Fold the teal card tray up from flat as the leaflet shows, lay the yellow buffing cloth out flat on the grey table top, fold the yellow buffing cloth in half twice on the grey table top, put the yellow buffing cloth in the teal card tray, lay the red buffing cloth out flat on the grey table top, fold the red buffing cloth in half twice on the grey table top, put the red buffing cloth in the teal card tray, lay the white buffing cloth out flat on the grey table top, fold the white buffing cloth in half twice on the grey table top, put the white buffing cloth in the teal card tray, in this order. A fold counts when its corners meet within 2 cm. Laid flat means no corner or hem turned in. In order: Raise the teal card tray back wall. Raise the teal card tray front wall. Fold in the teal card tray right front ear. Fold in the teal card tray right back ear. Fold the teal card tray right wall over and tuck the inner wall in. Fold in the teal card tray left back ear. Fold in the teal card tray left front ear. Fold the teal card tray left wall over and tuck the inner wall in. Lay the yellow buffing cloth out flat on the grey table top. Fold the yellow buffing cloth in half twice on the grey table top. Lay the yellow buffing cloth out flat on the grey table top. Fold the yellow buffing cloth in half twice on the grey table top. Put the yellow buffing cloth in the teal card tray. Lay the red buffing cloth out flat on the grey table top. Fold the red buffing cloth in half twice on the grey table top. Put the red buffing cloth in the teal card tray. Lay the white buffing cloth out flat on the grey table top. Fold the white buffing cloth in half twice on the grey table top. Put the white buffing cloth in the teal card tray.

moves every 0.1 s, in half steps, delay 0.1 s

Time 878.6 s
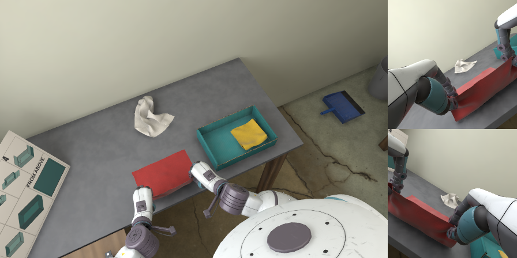C559 R484795373472592529450460577000t521548653i530564655m506562655e622788312 L440794352496591541526540412000t521452654i530435656m506437653e390746207

R486484534477498492500 L485484533477502488500
R485486535477498492500 L485484533479502489500
R484492534476498489500 L486490531479502489500
R484492534479500489500 L483492532478502490500
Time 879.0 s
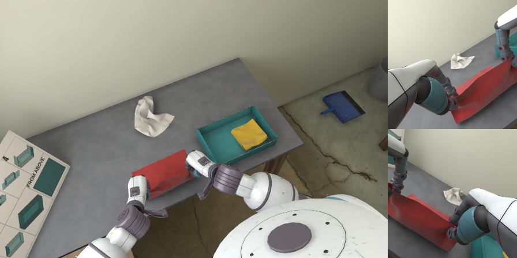C559 R481792380477597513447477582000t521548653i530564655m506562655e613786326 L437792359504596526527524407000t521452654i530435656m506437653e384740219

R483494536479500489500 L481494535477500492500
R483498536479500489500 L483498539477500492500
R484500537480500487500 L483502539477500492500
R484502537480500487500 L483502539477500492500
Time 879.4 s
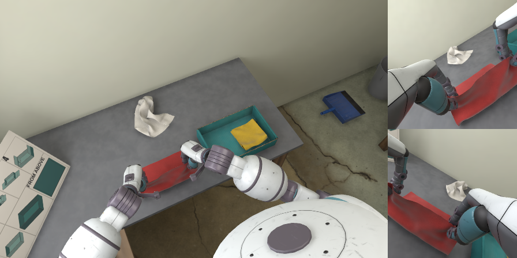C559 R478791387487599496446496584000t521548653i530564655m506562655e600784339 L433791366512599508528505404000t520451654i530435656m506437653e382737234

R482504538480500487500 L483504536476500494500
R480506537480500487500 L483506536476500494500e500488566
R481508535480500487500 L483508536478500495500
R481512535480500487500 L483510536478500495500
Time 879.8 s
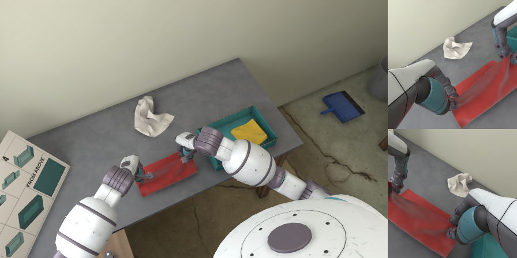C559 R475792394495598483446512583000t521548653i530564655m506562655e592782346 L431792372516598493528489405000t520451654i530435656m506437653e382736244

R483514536480500487500 L485514535477500492500
R483516536482500488500 L484518537477500492500
R484520534482500488500 L484520537478500495500
R484524534480500487500 L485524535478500495500
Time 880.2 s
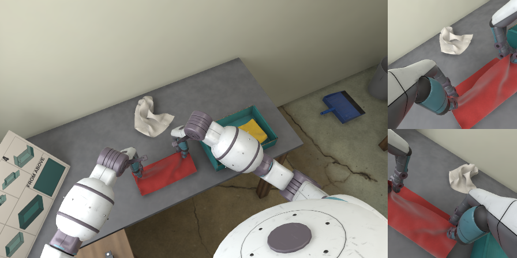C559 R472795400504595468448529580000t521548653i530564655m506562655e581778353 L427795379521595477526471408000t520451654i530435656m506437653e385735258

R485524533482500488500 L485522535478498495500
R488520526485500490500 L487520527482500495500
R492514519489502494500 L492514519488500498500
R495506509495502497500 L496508507
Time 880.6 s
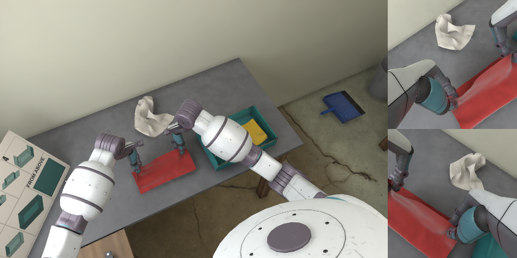C559 R469800406513589455451545575000t520549653i530564655m506562655e571774358 L425799385526589462525456414000t520451654i530435656m506437653e389735271

R499500502
hold
hold
hold
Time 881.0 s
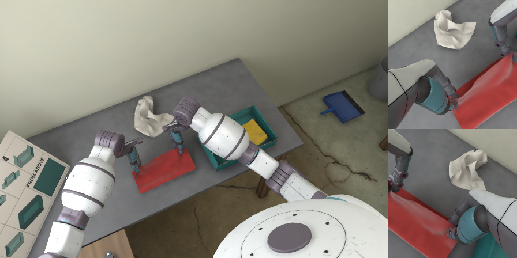C559 R468800407514587453452547574000t520549653i530564655m506562655e569773359 L424800386526588460525454415000t520451654i530435656m506437653e390735273

hold
hold
hold
hold
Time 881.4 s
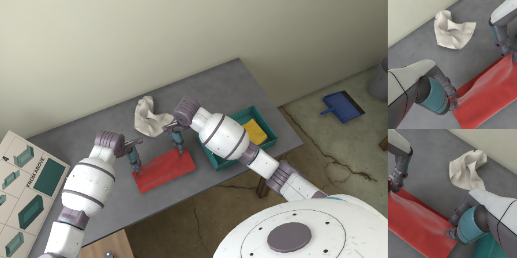C559 R468800407514587453452547574000t520548653i530564655m506562655e569773359 L424800386526588460525454415000t520451654i530435656m506437653e390735273

hold
hold
hold
hold
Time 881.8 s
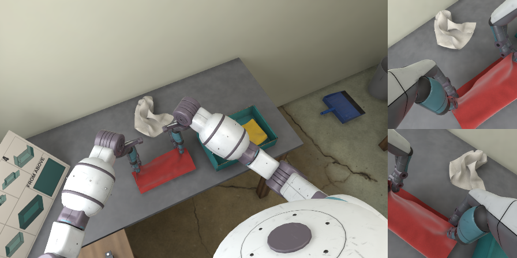C559 R468800407514587453452547574000t520549653i530564655m506562655e569773359 L424800386526588460525454415000t520451654i530435656m506437653e390735273

hold
hold
hold
hold
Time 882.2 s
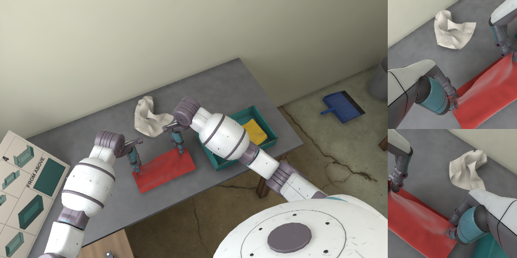C559 R468800407514587453452547574000t520548653i530563655m506562655e569773359 L424800386526588460525454415000t520451654i530435656m506437653e390735273

hold
hold
hold
hold
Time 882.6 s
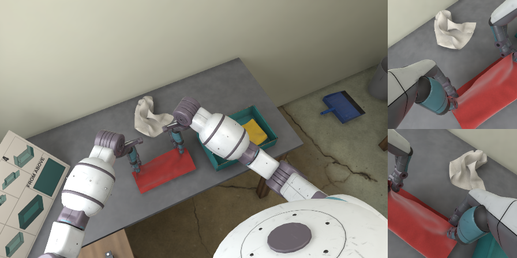C559 R468800407514587453452547574000t520548653i530563655m506562655e569773359 L424800386526588460525454415000t520451654i530435656m506437653e390735273

hold
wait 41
R499504502498498499500 L500504500498500499500
R498510504496498498500 L500510500495498497500
R496514503495498497500 L497516501492498498500
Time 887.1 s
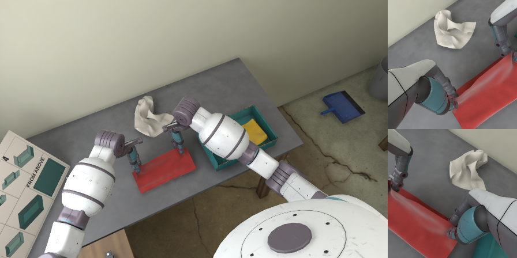C559 R468801407514587453452548574000t520549653i530563655m506562655e569773359 L424801386526588459525453415000t520451654i530435656m506437653e391735274

R496518503493498496500 L495518502490498497500
R498520504491500495500 L495518502489498496500
R498522504492500493500 L496518500489498496500e507498520
R496520503492498493500 L497520501490498497500
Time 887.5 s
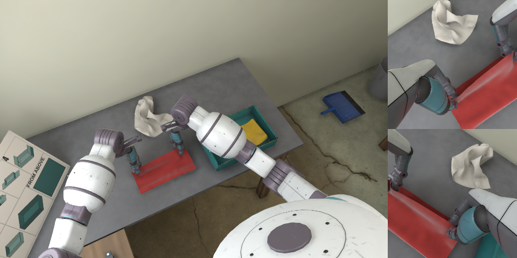C559 R468805408517584448453553570000t520549653i530563655m506562655e566772360 L424804386529583453525446420000t520451654i530435656m506437653e393736277

R496518503493498496500 L496520503492498498500
R499514502495500497500 L497516501494500499500
R502512501 L499512502
R500504500498500499500 L500506500498500499500
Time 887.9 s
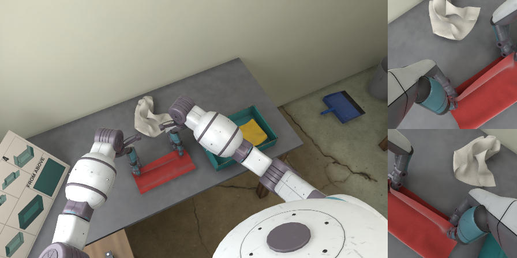C559 R467808408520581444454558567000t520549653i530563655m506562655e563771361 L423808386531580449525441423000t520451654i530435656m506437653e394736280

R500502500
hold
hold
R501496498502500501500 L499496497502500501500
R501492498504500502500 L501490494504500502500
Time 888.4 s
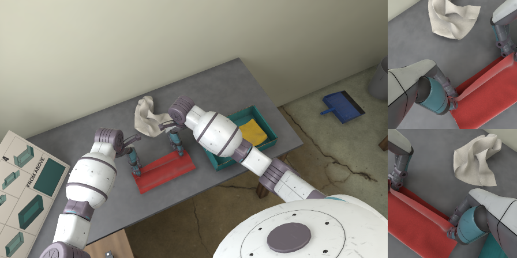C559 R467809408521580444455559567000t520549653i530563655m506562655e563771361 L423808386531580449525441423000t520451654i530435656m506437653e395737281

R502486496505500503500e514498503 L502484492507500504500
R503484495505500503500 L505482491510500503500
R505482496507500504500 L503480490510500503500
R503484495507502504500 L504480488510500503500
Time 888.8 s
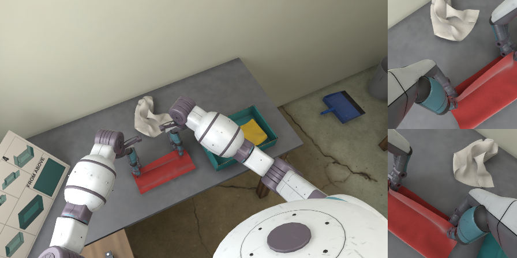C559 R468806408519582447454555569000t520549653i530563655m506562655e565771361 L424806385530583453526445420000t520451654i530435656m506437653e393736277

R503480495507502504500 L506478489510500503500
R504482493507500504500 L504480489510500503500
R505482491507498504500 L505482487510500503500
R506484489506500506500 L505482487510500503500
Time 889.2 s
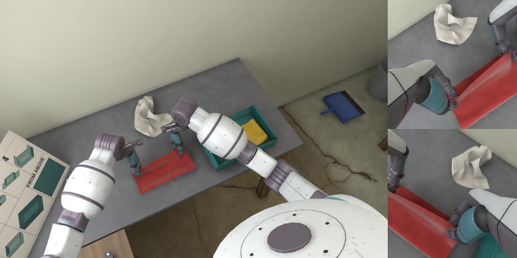C559 R468802406516586452452549573000t520549653i530563655m506562655e569773360 L425801383527587460527453416000t520451654i530435656m506437653e389736270

R505486491504500505500 L504486489508500502500
R503490495504500502500 L504492493504500500500
R501494498 L500496496
hold
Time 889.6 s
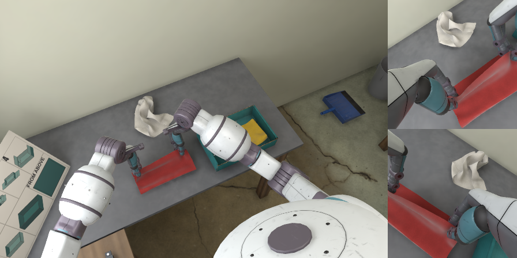C559 R469800405514588455451546574000t520549653i530563655m506562655e571773359 L426799381526590464528457414000t520451654i530435656m506437653e388735267

hold
hold
R503494495503500504500 L502494496504500502500
R507488488506500506500 L505488491508502502500
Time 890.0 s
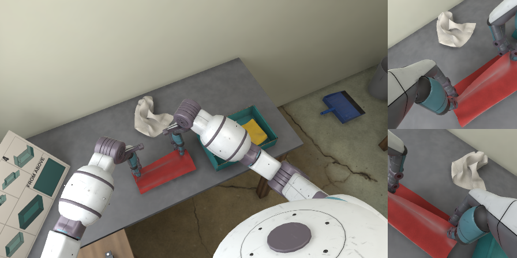C559 R469799405514588455451546574000t520549653i530563655m506562655e571773359 L426798381526590464528457414000t520451654i531435656m506437653e388735266

R511480479511500508500 L509482484513502505500
R514474474515500510500 L510478478515500506500e482490458
R516472470517500511500 L511476476516500504500
R514474469517500511500 L511474476516500504500
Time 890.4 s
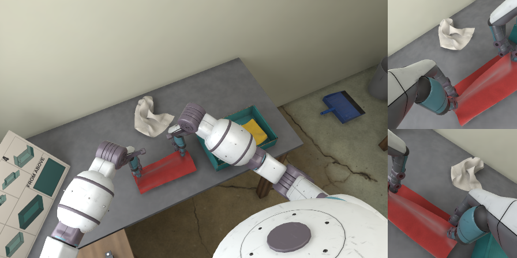C559 R471796401509592462449537578000t520548653i530563655m506562655e577776356 L427795378523593472529466411000t520451654i530435656m506437653e385734260

R514476469515500510500 L511478476516500504500
R515476472515498510500 L511478476518500505500
R517478468517498511500 L513480473518500505500
R518480467517500511500 L513482468519500506500
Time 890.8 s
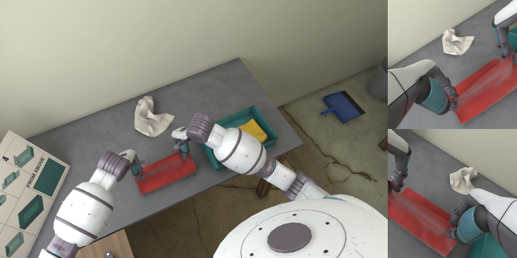C559 R473790395501596473446523581000t520548653i530563655m506562655e585779351 L429790374520597484530478407000t520451654i530435656m506437653e382733251

R519484465517500511500 L514484466519500506500
R516486466517500511500 L516486466519500506500
R515494467517500511500 L516492466519500506500
R515502467517500511500 L515498467519500506500
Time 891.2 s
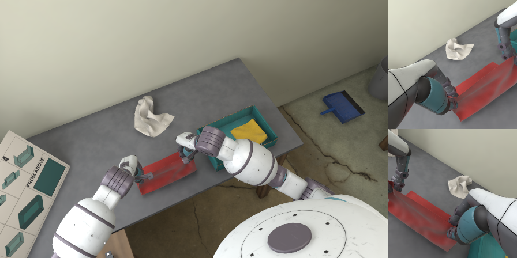C559 R477786388492599488445505583000t520548653i530563655m506561655e597782343 L432786367514599499530495405000t520451654i530435656m506437653e381734237

R516510466517500511500 L515508467519500506500
R515514467517500511500 L515514467519500506500e502506446
R514514474515500510500 L513516473516500504500
R510512481511500508500 L508512481511500504500
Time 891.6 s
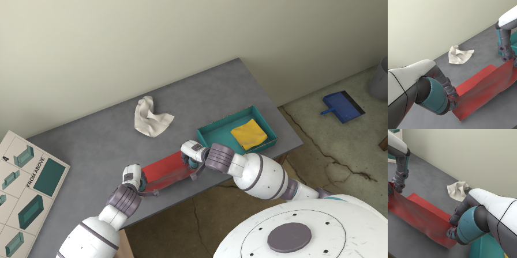C559 R480788383484599499445492583000t520548653i530563655m506561655e605785336 L435787361510599512530508405000t520451654i530435656m506437653e381735228

L505508491
L501504498502500501500
hold
hold
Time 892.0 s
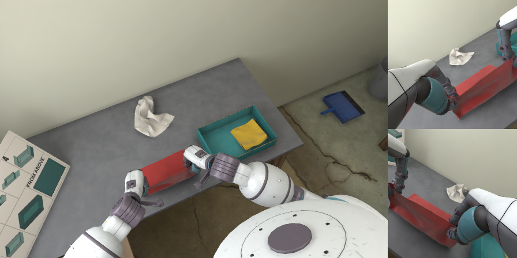C559 R481789380481598504445486582000t520548653i530563655m506561655e609786332 L436789359509598517530514406000t520451654i530435656m506437653e382736224

hold
R498502504496500498500 L498500504496500498500
R494502511491500495500 L494504511492500498500
R491504520487500491500 L489508519487500495500
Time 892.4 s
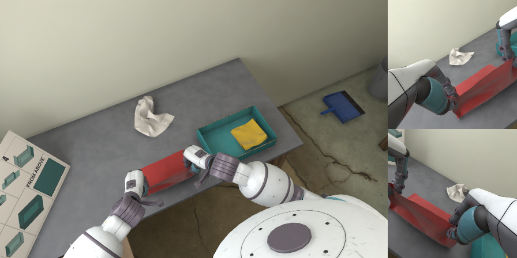C559 R481789380481598503445487583000t520548653i530563655m506561655e609786332 L436789359509598517530513406000t520451654i530435656m506437653e381736224

R487508525485498490500 L488508526481502492500
R485508528483498489500 L486508529479502493500
R485508528482500488500 L485508528479500493500
R486506526482500488500 L487508527481500494500
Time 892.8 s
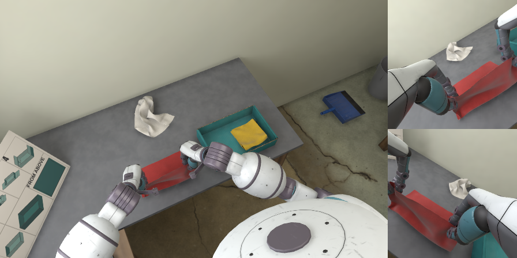C559 R478791385488599492444500583000t520548653i530563655m506561655e601784339 L434791364513599505530500405000t520451654i530435656m506437653e381735233

R486508526483500489500 L487510527481500494500
R486510526483500489500 L487512527481500494500
R485512528482500488500 L486514526481500494500
R486516526482500488500 L486514526481500494500
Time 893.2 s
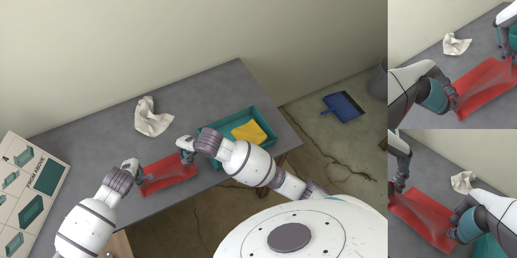C559 R476793390497598480445515582000t520548653i530563655m506561655e592782345 L431793369518598490530485406000t520451654i530435656m506437653e382735243

R486518526483500489500 L487516527479500493500
R487520527483500489500 L486518529479500493500e508494557
R486518529483500489500e461480529 L486518529481500494500
R486520526483500489500 L486518529480500496500
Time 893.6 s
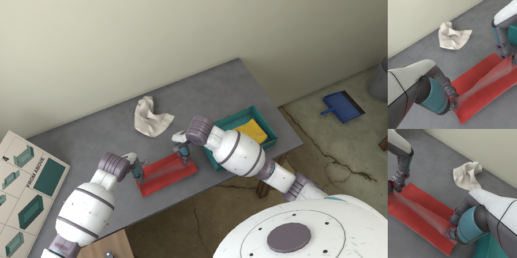C559 R473797395505594467447531579000t520548653i530563655m506561655e583780351 L429797374523594475528469409000t520451654i530435656m506437653e384735255

R486520526483500489500 L487520527480500496500
R487524525483500489500 L489524528482500495500
R486522526485500490500 L487522527484500496500
R486522526487500491500 L487522527482500495500
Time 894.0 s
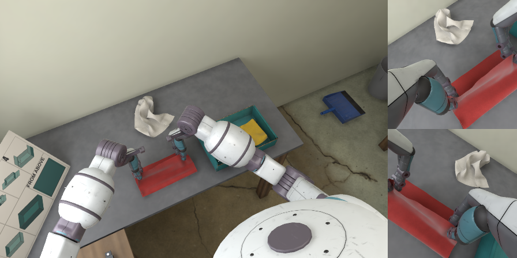C559 R471801400513588455450545574000t520548653i530563655m506562655e574776356 L426801379527588462527455415000t520451654i530435656m506437653e387735266

R487524525487500491500 L489526524484500496500
R491522520489500492500 L491522520488500498500
R494516515492500493500 L494516515492500498500
R496508507 L495506509496500500500
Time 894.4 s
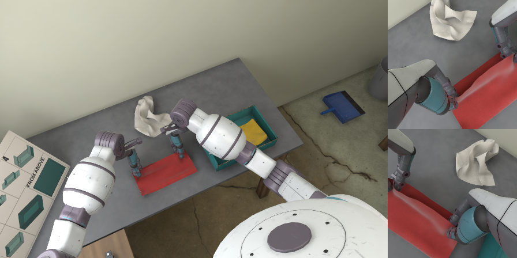C559 R468806405520581445454557568000t520548653i530563655m506562655e565772360 L424806384530582451525444421000t520451654i530435656m506437653e393735278

hold
L501498498500500500500
hold
hold
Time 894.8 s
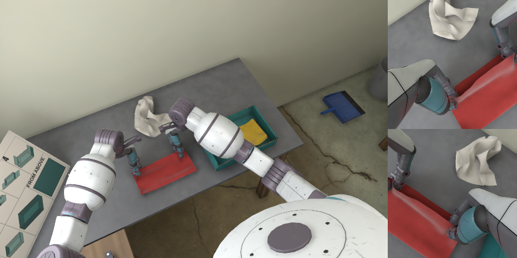C559 R468806405520581445454558568000t520548653i530563655m506562655e565771361 L424806385530581450525443422000t520451654i530435656m506437653e393735279

R500502504498500499500 L499502502498500499500
R499502506495500497500 L496504503496500500500
R497504510494500494500 L496506507492500498500
R496506511492500493500 L495506509489500496500
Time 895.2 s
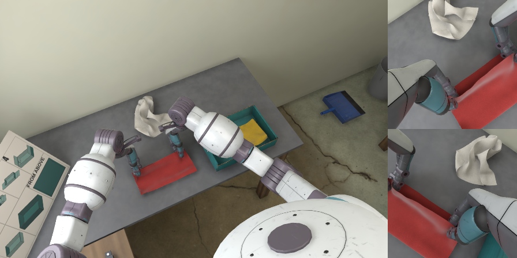C559 R468807406521580444455559567000t520548653i530563655m506562655e564771361 L424807385531580449524441423000t520451654i530435656m506437653e394735280

R496506511490500493500 L495508509489500496500
R496504511489502494500 L496506507488500498500
R498504508491502495500 L498504504490500497500
R499502506496500495500 L498502504494500499500
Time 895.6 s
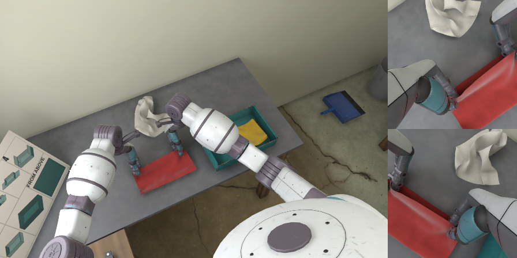C559 R467808408524575438458566563000t520548653i530563655m506562655e559768363 L423808386533575442523434428000t520451654i530435656m506437653e397735285

Rt502507498i500495499m500499499 Lt502492497i499508497m500499500
R500500500500500500500t501501499i500502499m500505499 Lt501498499i499500499m500495501
R503502499t501497500i500507500m500508500 Lt501503499i499494499m500493501
Ri499508500m500508500 Lt502504500i500493500m499494501
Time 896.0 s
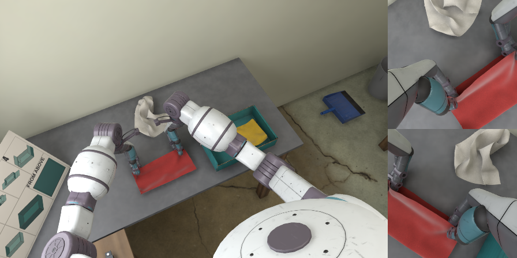C559 R467808409526573436459568561000t521548653i530564655m506563655e557767364 L423808387534573440522432430000t520451653i530434656m506435654e398735288

Rt501496500 Lt502505500i500496499
Rt500499500i500502500 Lt500503500
Rt500497500i500502500m500503500 Lt500503500i500498500m500497500
hold
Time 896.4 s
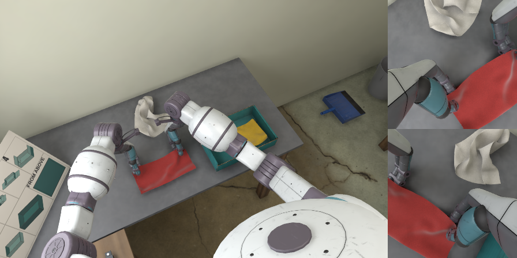C559 R467808409526573436459568561006t521545653i530572655m506571655e558767364 L423808386533573440522432430006t522456653i530429654m505429655e398735287

Li500499500
Rt500499500m500501500 Lt500502500i500498500m500498500
Rt500498500i500502500m500503500 Lt500502500m500497500
Rm500502500 Li500498500
Rt500498500 L500500500498500499500m500497500
Ri500501500m500501500 Lt500502500i500498500m501495501
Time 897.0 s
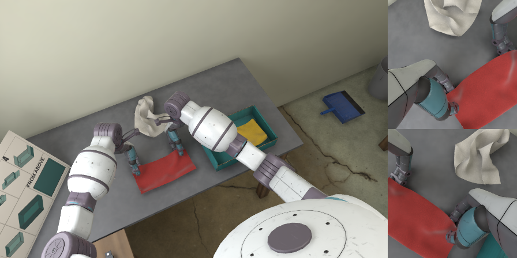C559 R467808409526573436459568561014t521541653i530575655m506575654e558767364 L423808386533573440522432430013t521459653i530425655m506426654e398735287

Rt500498500i500502500m500502500
hold
Rm500503500 Lm500496501
Rm500503501 Lm500496501
Lm499496501
hold
Lm499495502
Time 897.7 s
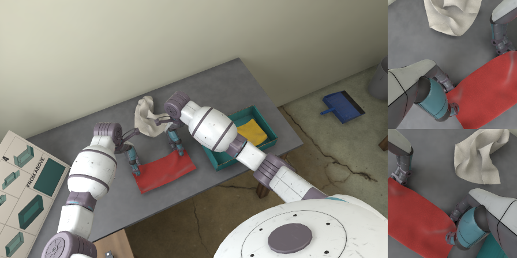C559 R467808409526573437459568561017t521539653i530577655m506576654e558767364 L423808386534573440522432430017t521461653i530423655m506424654e398735288

L498504499
Rm500503501
Rt500498500i500501500m500504501 Lt500502500i500498500m500493501
R498500504i500502500m500506501 L496502503
R496498507m499505501 L495500504500500500500t500502500m500492502
R494496511498500499500t501496500i500504500m499509501 L493496510502500501500t500505500i500496500m500489502
R492494511t501499500i500501499m500505500 L491494513t500502500i500498500m500491501
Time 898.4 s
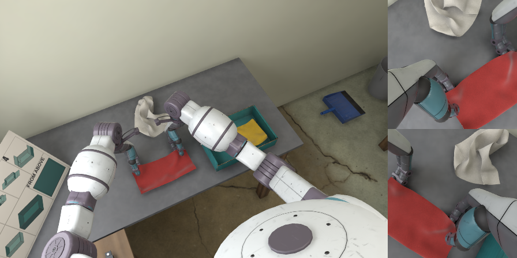C559 R467807409525573437459568561021t521537653i530578655m506579655e557766364 L423807387533573440522432430021t521463653i530421655m506421654e398735288

R490494515502498501500t500496500i500504499m500508500 L490494518502500501500t500504500i500495500m500489501
R490494518504498502500t500499500i500502500m500505500 L490496518504500502500t500502500i500498500m499494500
R491496520505500503500t500495500i500505500m500504500 L489496519505500503500t500505500i500495500m499492500
R491496520505500503500t500497500i500503500m501500500 L490494519508500502500t500503500i500498500m500496500
